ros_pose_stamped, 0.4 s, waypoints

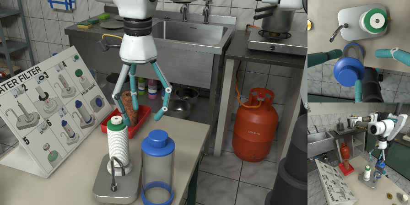R 431 129 249, 0 0 -100, -43 -90 0, 68, tips 0 -41 199, 35 20 199, -35 20 199. Camera 229 685 618, 25 -83 -49, -96 -29 0
pose: {position: {x: 0.4309, y: 0.1288, z: 0.2492}, orientation: {x: 0.975, y: -0.222, z: 0.000, w: 0.000}}
gripper: {position: 0.0679}
thumb: {thumb_x: 0.0000, thumb_y: -0.0407, thumb_z: 0.1993}
index: {index_x: 0.0346, index_y: 0.0202, index_z: 0.1993}
middle: {middle_x: -0.0349, middle_y: 0.0202, middle_z: 0.1993}

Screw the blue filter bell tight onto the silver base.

pose: {position: {x: 0.3907, y: 0.1461, z: 0.2507}, orientation: {x: 0.999, y: 0.035, z: 0.002, w: 0.003}}
gripper: {position: 0.0680}
thumb: {thumb_x: 0.0000, thumb_y: -0.0409, thumb_z: 0.1993}
index: {index_x: 0.0348, index_y: 0.0205, index_z: 0.1994}
middle: {middle_x: -0.0347, middle_y: 0.0202, middle_z: 0.1994}
